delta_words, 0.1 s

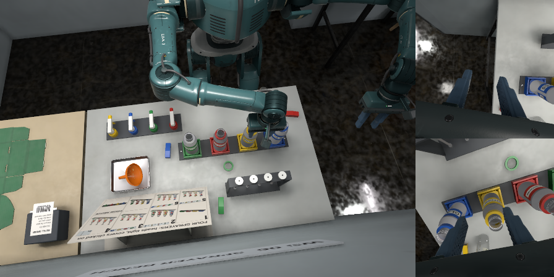R 171 792 305, 0 100 -1, -100 0 -6, 56. L 515 747 320, -2 95 -31, -100 0 5, 40. Base. Camera 1021, -1 94 34, 100 1 0

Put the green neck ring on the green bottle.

R left 34 down 1 near 20 cw 9 L right 0 B500500500
